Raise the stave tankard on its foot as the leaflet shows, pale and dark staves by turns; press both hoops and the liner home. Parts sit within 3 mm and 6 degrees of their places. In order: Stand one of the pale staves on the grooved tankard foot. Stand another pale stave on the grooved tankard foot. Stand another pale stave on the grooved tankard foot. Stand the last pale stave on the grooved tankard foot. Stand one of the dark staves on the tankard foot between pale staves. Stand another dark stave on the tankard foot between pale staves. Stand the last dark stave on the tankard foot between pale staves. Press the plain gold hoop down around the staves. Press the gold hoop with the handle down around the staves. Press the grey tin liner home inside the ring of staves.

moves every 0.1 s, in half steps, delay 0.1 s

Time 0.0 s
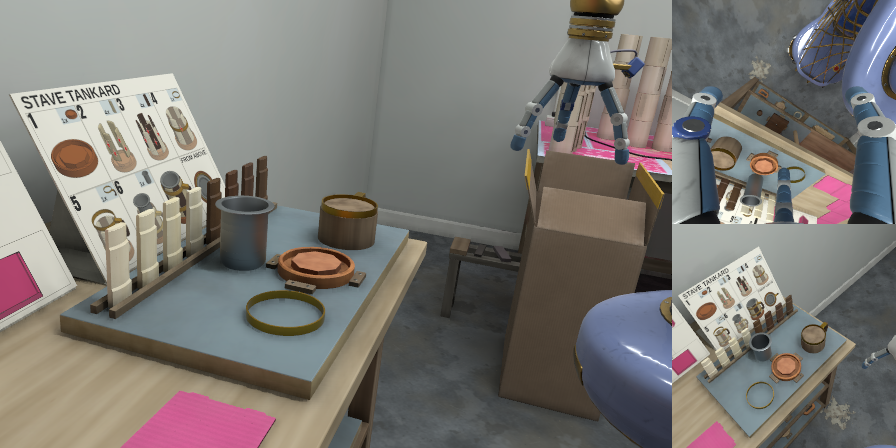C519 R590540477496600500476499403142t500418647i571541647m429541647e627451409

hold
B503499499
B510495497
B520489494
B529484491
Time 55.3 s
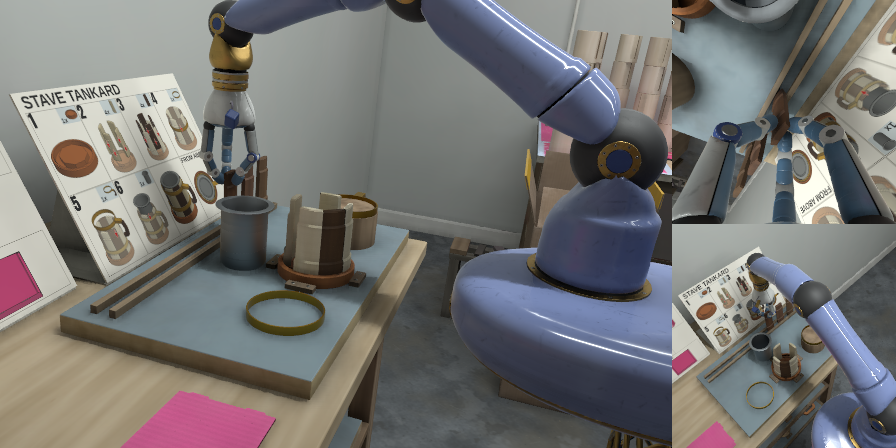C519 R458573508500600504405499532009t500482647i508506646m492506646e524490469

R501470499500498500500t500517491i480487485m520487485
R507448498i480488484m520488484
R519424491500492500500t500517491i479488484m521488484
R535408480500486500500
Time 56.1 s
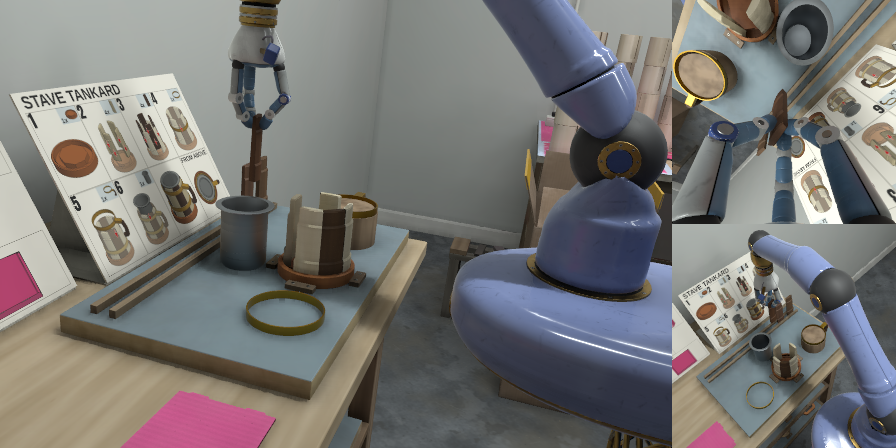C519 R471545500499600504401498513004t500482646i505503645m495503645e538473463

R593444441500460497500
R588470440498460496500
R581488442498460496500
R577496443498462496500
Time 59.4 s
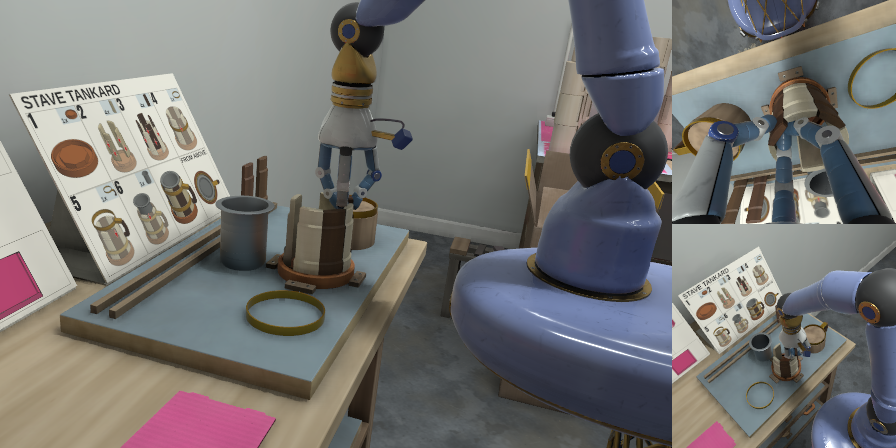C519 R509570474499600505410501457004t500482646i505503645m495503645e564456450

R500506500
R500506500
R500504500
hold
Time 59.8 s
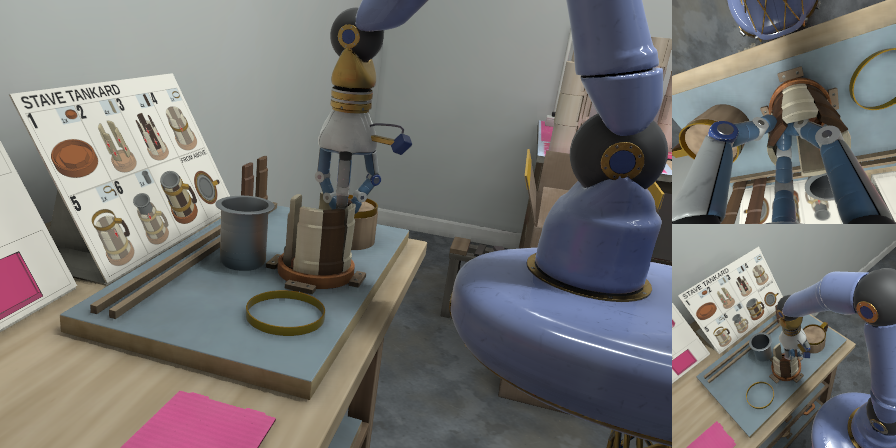C519 R509572474499600505410501457004t500482646i505503645m495503645e563456450

hold
Rt500491500i505503502m495503502
Rt500492499
Rt500493498
Rt500496500
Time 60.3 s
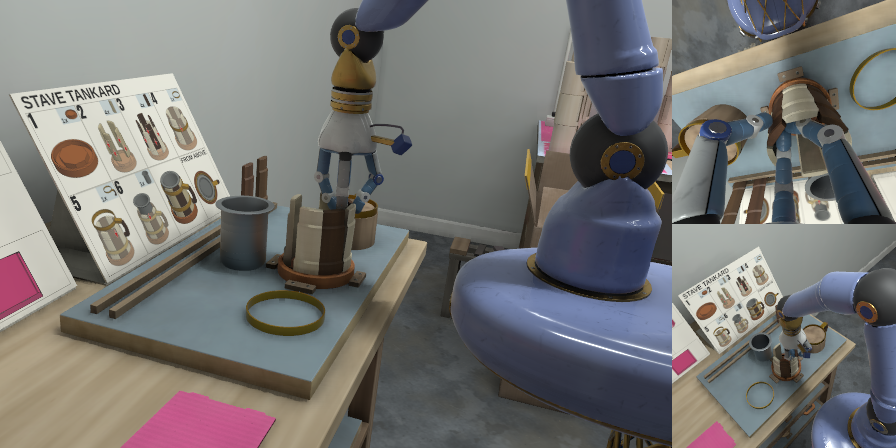C519 R509572474499600505410501457014t500475645i509505646m492505646e563456450

Rt500500501
Rt500502502
hold
Rt500501501
hold
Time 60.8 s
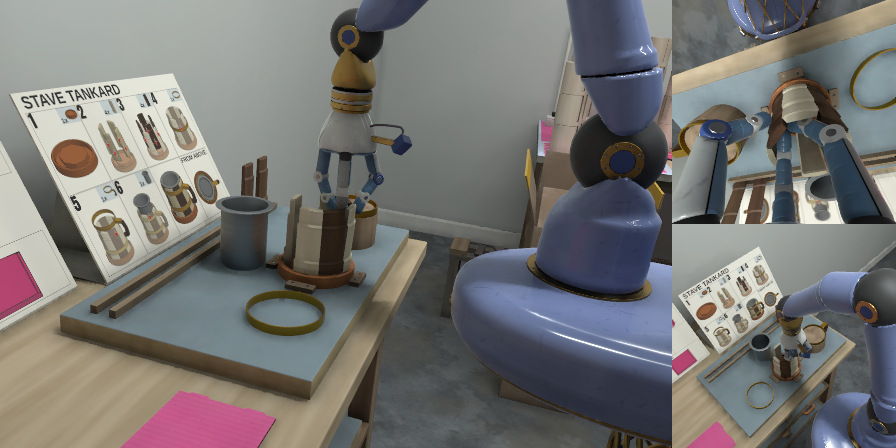C519 R509572474499600505410501457016t500475646i510506646m490506646e563456450

hold
R497500500
R496496499
R497488497
R499478499
R500456500
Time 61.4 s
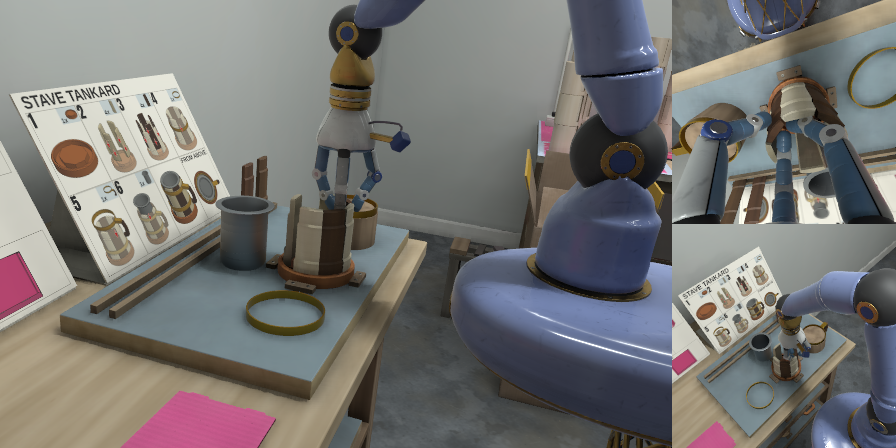C519 R508570473498600505410501457016t500475646i510506646m490506646e563456450

R497438503500502500500
R486442515500508500500
R471460531499514499500
R451480556499524499500
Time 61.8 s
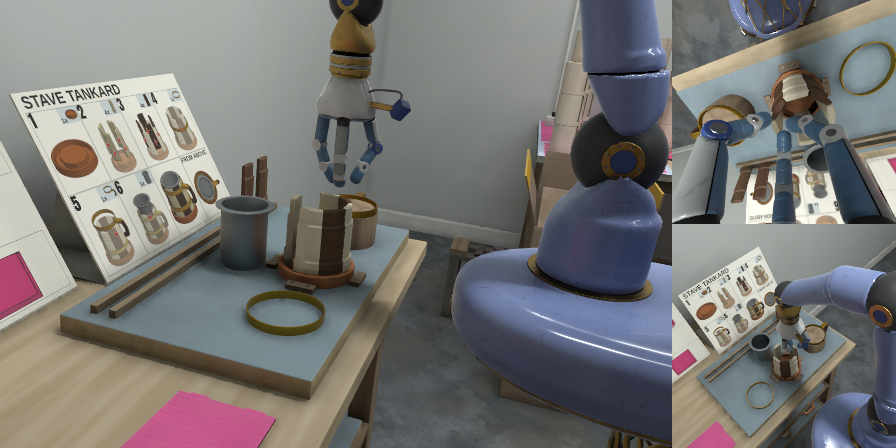C519 R506559475498600505408500461016t500475646i510506647m490506646e568454448

R435492576500532500500
R424500588500538503500
R419500594500540503500
R417498595500540503500
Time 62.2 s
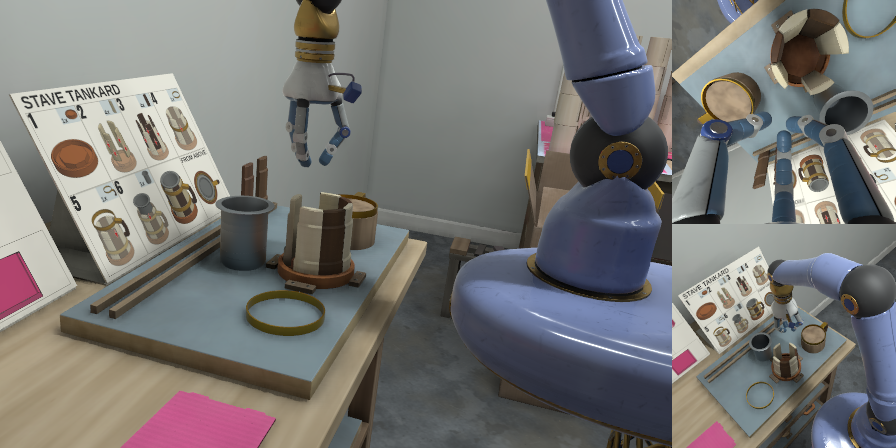C519 R492557491500600504401500484016t500475646i510506647m490506646e556459455

R417496595500540503500
R417500592500542503500
R421510588500540503500
R429528579500534503500
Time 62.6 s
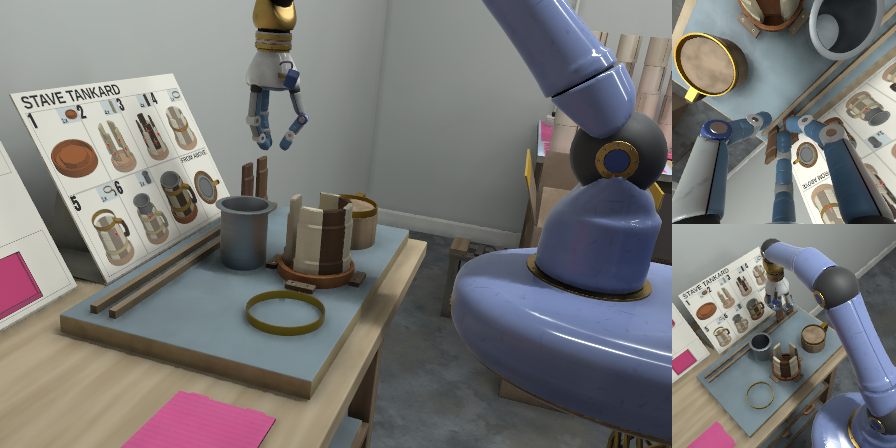C519 R474557510501600503401500514016t500475646i510506647m490506646e539473466

R442542569502528504500
R465542547503520503500
R484534523501510501500
R495520509500504503500
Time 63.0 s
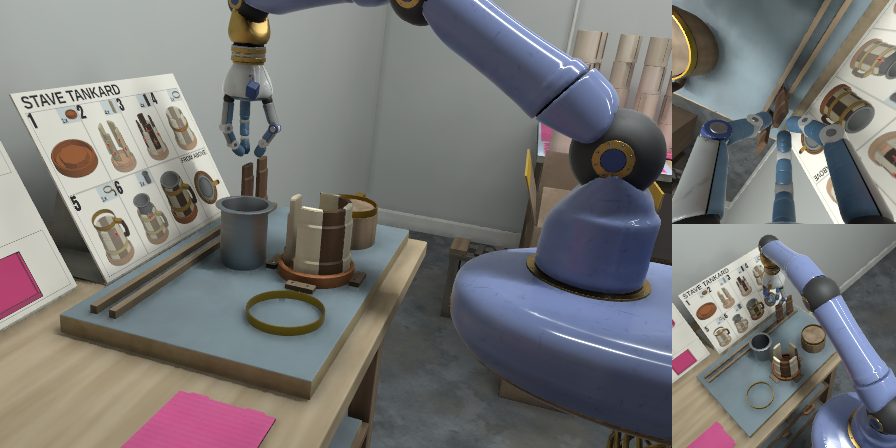C519 R463565522501600503405500532016t500475646i510506647m490506646e527493477

R499510504
R500502503501500501500
R500500500
hold
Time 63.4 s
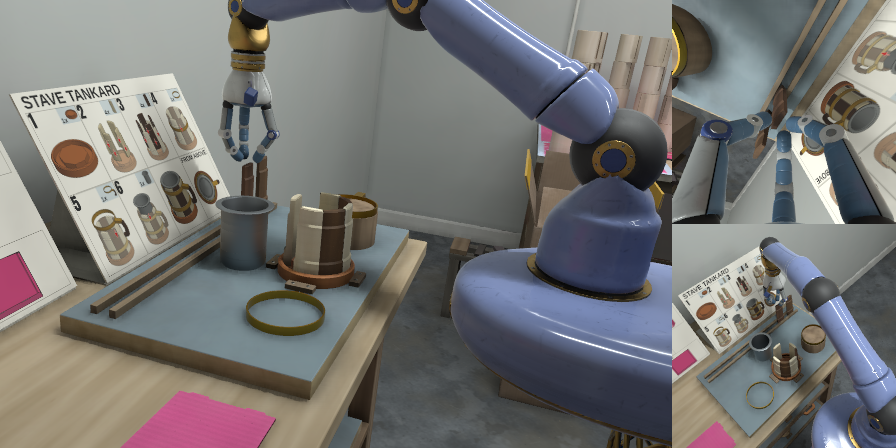C519 R463567523500600504405499532016t500475646i510506647m490506646e527493477

hold
R500518503
R499534504501498501500
R497534503
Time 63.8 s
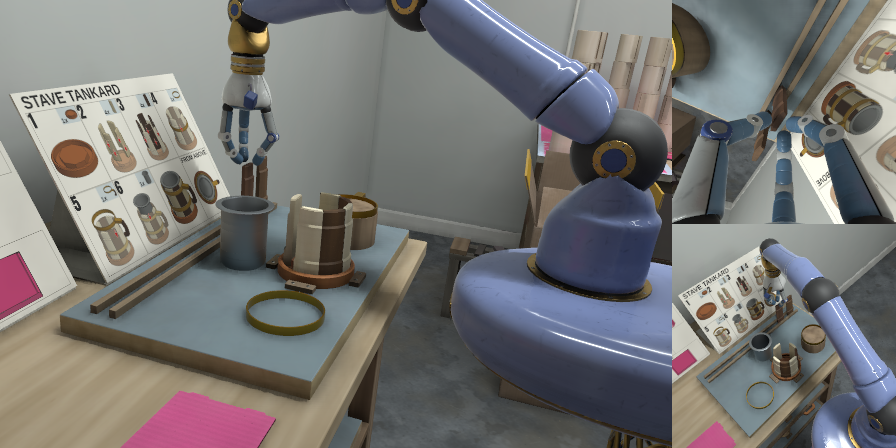C519 R463569523500600504405499532016t500475646i510506647m490506646e526493477

R497522500
hold
hold
R500500500
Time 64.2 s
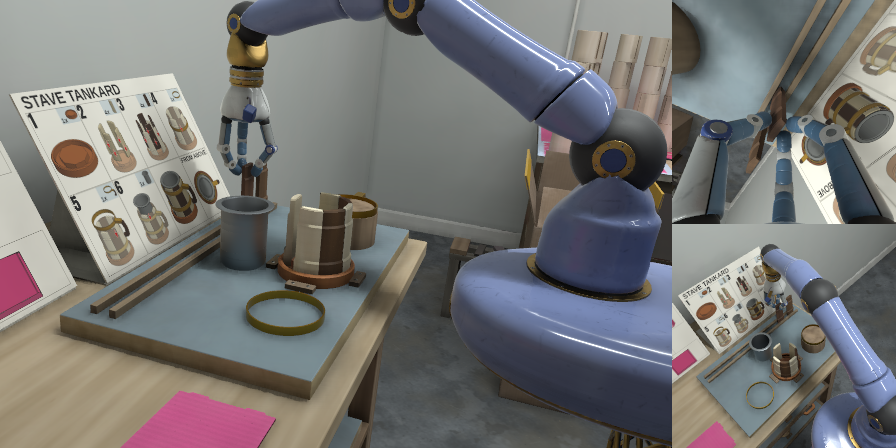C519 R462573523500600504405498531016t500475646i510506647m490506646e526495478

hold
Rt500503500i499500500
Rt500508500
Rt500512500
R501500501t500503500i498499499m502498499
R501498501t500505496i488492493m512492493
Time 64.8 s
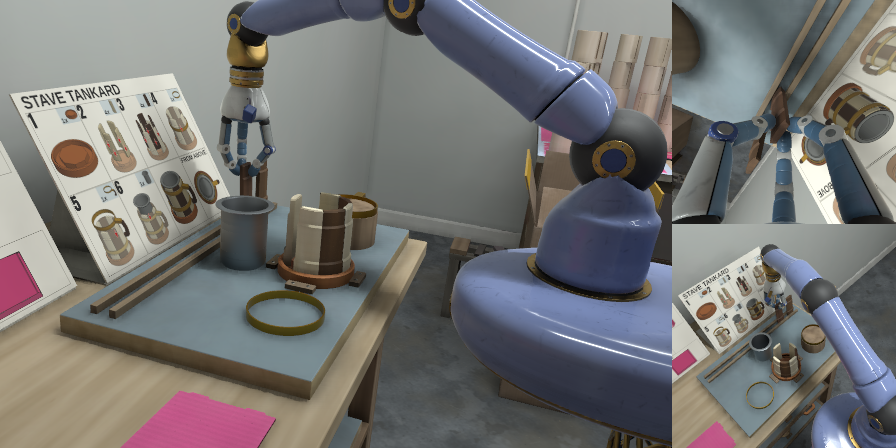C519 R462573523500600504405498531011t500482647i509506647m490506646e526495478

R501492501t500512492i480487486m520487486
R500482500t500517490i480486485m521487485
R503456497500504500500i480488485m520488485
R508428491500512500500m520488485
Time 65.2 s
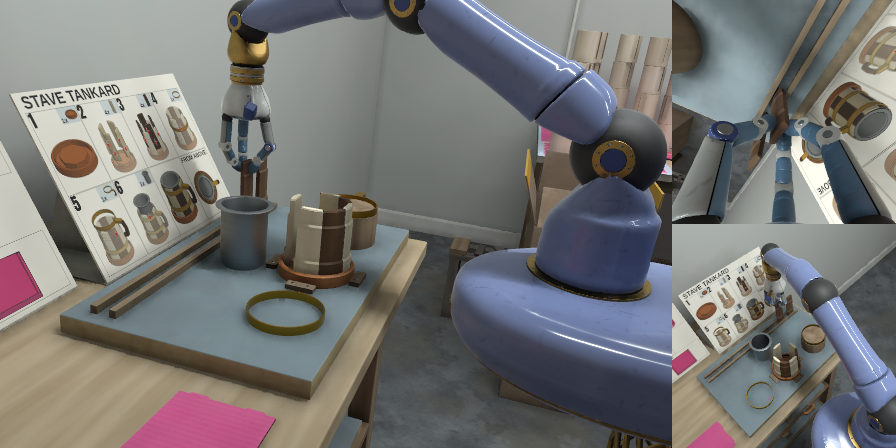C519 R463572524500600504405498531004t500482646i505503645m494503644e526494478

R516402477500530500500i480488485
R525390461499552499500
R532388437497572500500
R535396418499588501500e538424424
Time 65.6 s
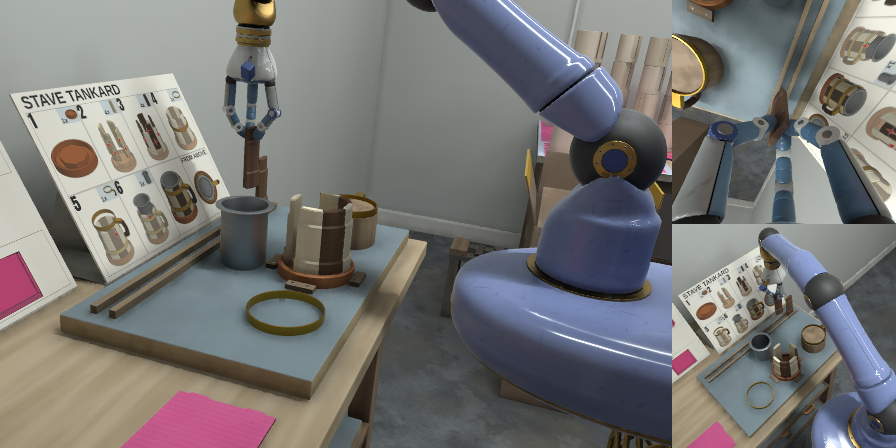C519 R465553519500600504414498551004t500482646i505503644m494503644e530485473

R538424409499596499500e539432419
R538454409497598497500
R538480415497598500500
R539492414497598500500
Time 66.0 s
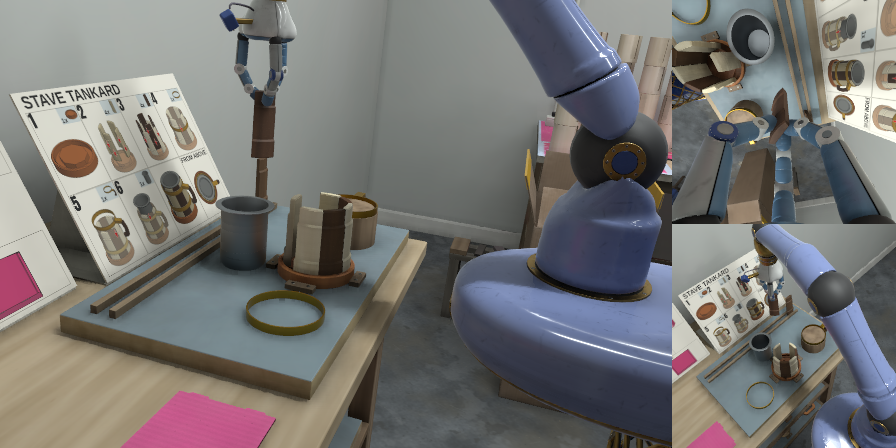C519 R471536501502600503465498594004t500482646i505503644m494503644e540470457

R539496414497598497500
R539496416497596497500
R539498416499596499500
R539500416497596500500
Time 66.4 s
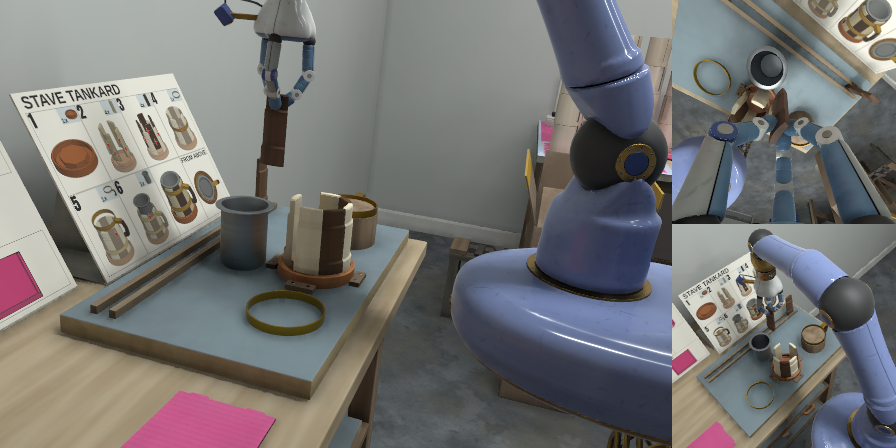C519 R478535485502600500535499594004t500482646i505503644m494503644e551461445

R534504425496586499500
R529510439497570497500
R518530460499548499500
R510554477499526499500
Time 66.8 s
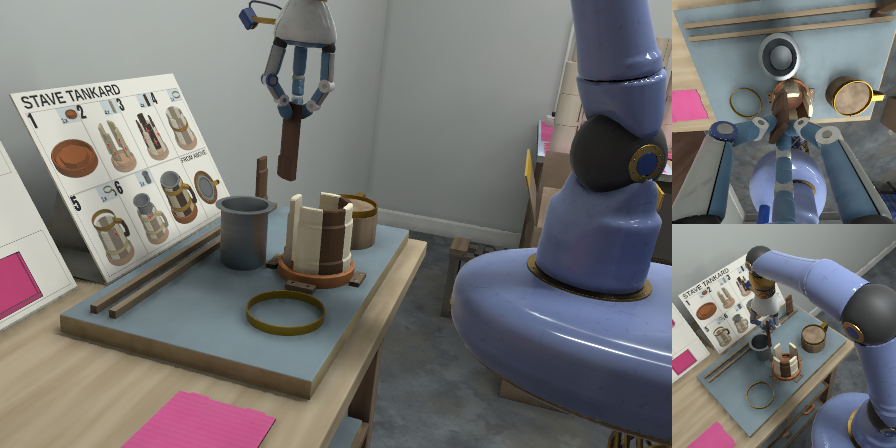C519 R485536470501600497583501556004t500482646i505503644m494503644e562456439

R505584491499510499500
R501606499
R500602500
R499582501
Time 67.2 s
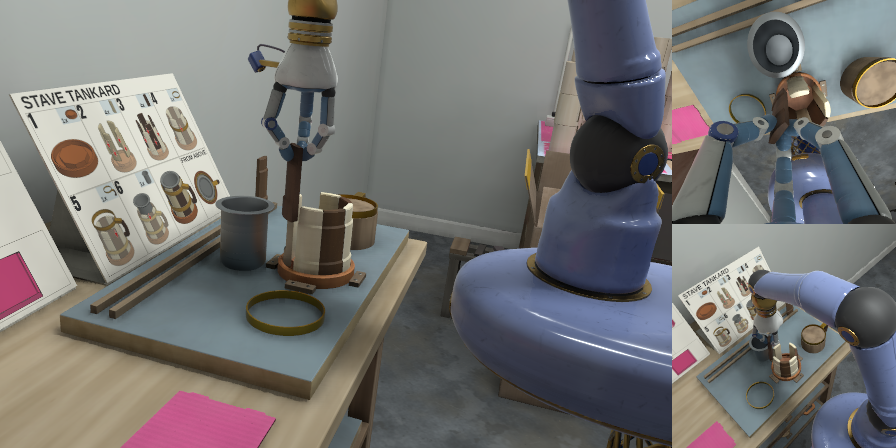C519 R487553468502600496589500545004t500482646i505503644m494503644e558457437

R501552501
R500526500
R501514499
R499510499
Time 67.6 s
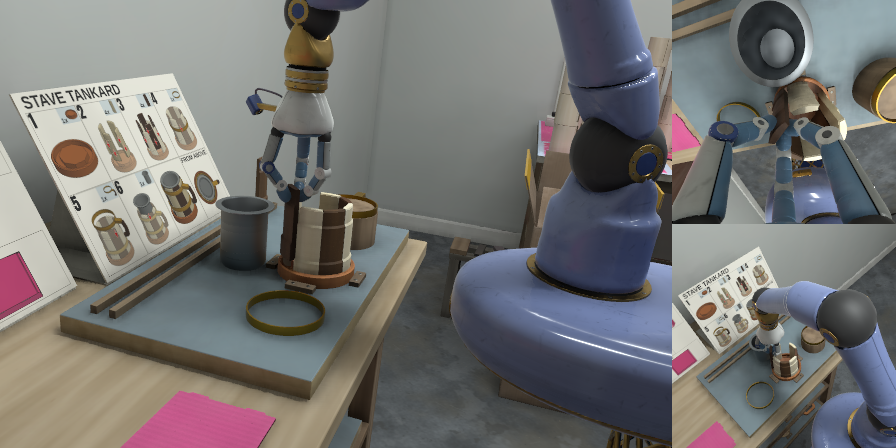C519 R487566468502600496589500545004t500482646i505503644m494503644e552460436

R499508499
hold
R500502500
hold
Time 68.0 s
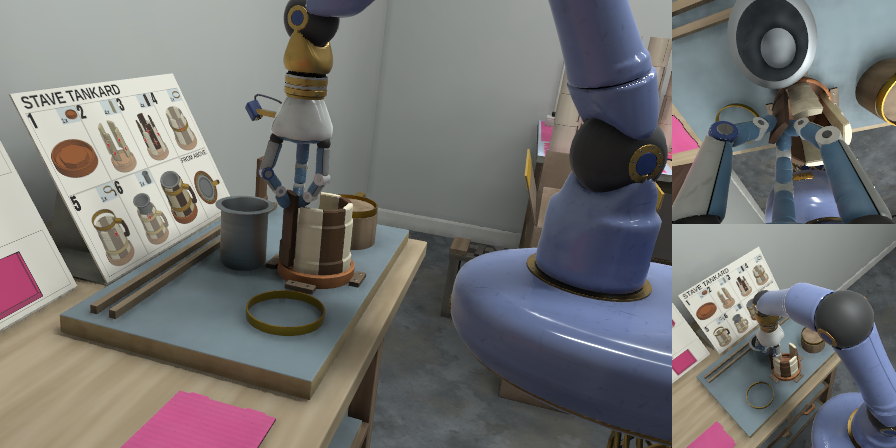C519 R487568467501600496589500545004t500482646i505503644m494503644e551461436

hold
hold
R503498503
R506498505501498501500
R507500507
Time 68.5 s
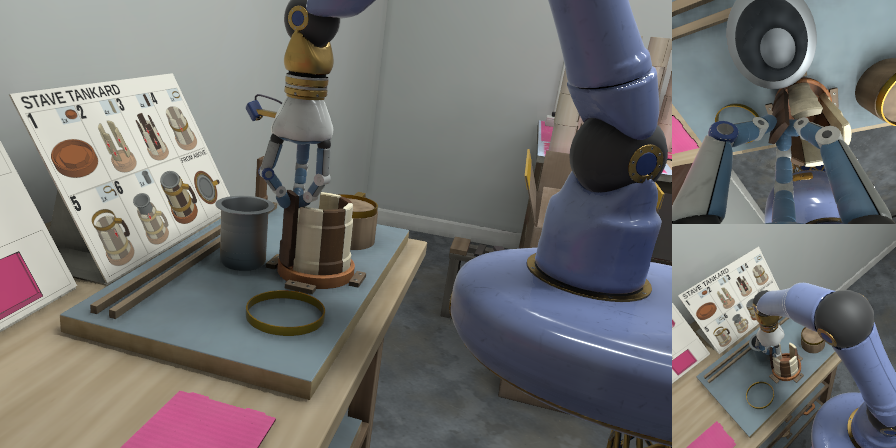C519 R487568468501600496589501546004t500482646i505503644m494503644e551461436

R510500504501498501500
R509502503500498500500
R504506501
R501510501
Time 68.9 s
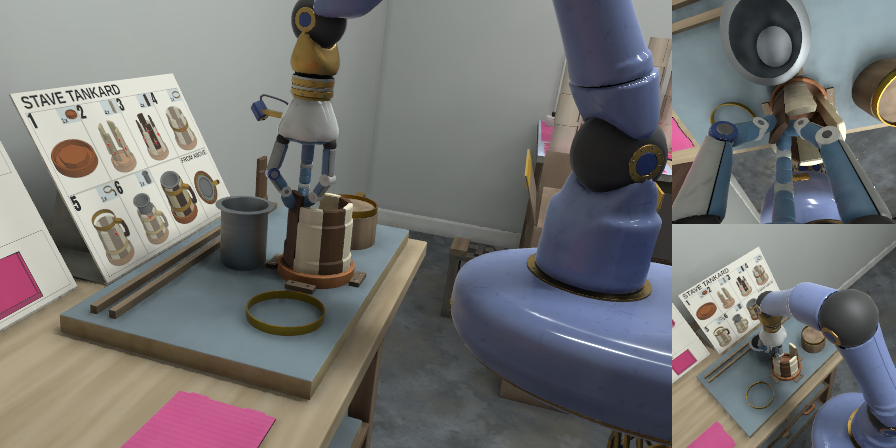C519 R489568469501600497588501547004t500482646i505503644m494503644e553460437

R499510501
R500508500
R500510500
R500508500
